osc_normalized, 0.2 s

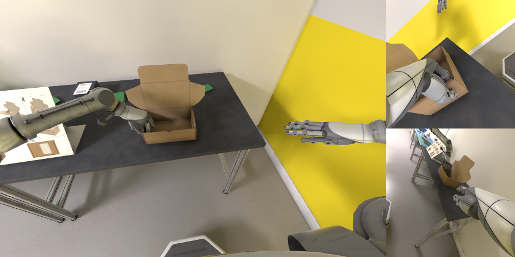R 367 -480 1003, 12 14 -98, 63 76 18, 39, tips 30 105 101, 29 155 105, 5 166 110, -19 156 105. L 624 139 904, 0 -5 -100, 2 100 -5, 4, tips 17 -39 134, 26 -59 136, 7 -60 135, -11 -61 131. Base. Camera 131 -14 1452, 66 -10 -74, -15 -99 0

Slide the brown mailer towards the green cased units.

[0.004, 0.001, -0.001, -0.003, 0.003, -0.002, 0.24, 0.000, 0.000, 0.000, 0.000, 0.000, 0.000, 0.000, 0.000, 0.000, 0.000, 0.000, 0.000, 0.005, 0.000, -0.003, 0.000, 0.000, 0.000, 1.00, 0.000, 0.000, 0.000, 0.000, 0.000, 0.000, 0.000, 0.000, 0.000, 0.000, 0.000, 0.000, 0.000, 0.000, 0.000]
